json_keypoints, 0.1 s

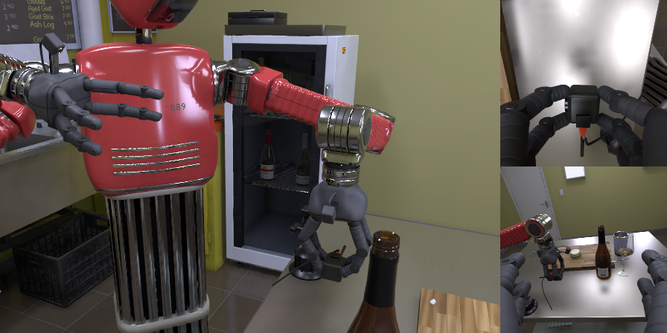R 465 -93 383, 63 75 -22, 75 -66 -11, 126, tips 18 -74 147, 18 74 147, -18 74 147, -18 -74 147. L 537 226 122, 0 0 -100, -71 -70 0, 29, tips 18 23 145, 18 -23 145, -18 -23 145, -18 22 145. Camera 1078 -145 505, -88 35 -31, 37 93 1
{"right": {"points": [390.4, -183.1, 409.2, 410.9, -45.3, 391.1, 520.0, -141.2, 374.9], "thumb": [18.4, -73.8, 146.7], "index": [18.4, 73.6, 146.7], "middle": [-18.4, 73.6, 146.7], "ring": [-18.4, -73.6, 146.7]}, "left": {"points": [536.7, 226.1, 242.4, 519.7, 209.0, 122.3, 554.7, 243.3, 122.5], "thumb": [18.4, 22.5, 145.1], "index": [18.4, -22.5, 145.2], "middle": [-18.4, -22.6, 145.2], "ring": [-18.4, 22.5, 145.4]}}

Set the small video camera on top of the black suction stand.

{"right": {"points": [390.2, -183.2, 409.1, 410.8, -45.4, 390.9, 519.8, -141.3, 374.9]}, "left": {"points": [528.7, 227.6, 298.4, 519.3, 215.8, 178.1, 543.7, 239.7, 178.7], "thumb": [18.4, -7.0, 130.7], "index": [18.4, 19.5, 121.2], "middle": [-18.4, 19.4, 121.2], "ring": [-18.4, -20.1, 120.8]}}
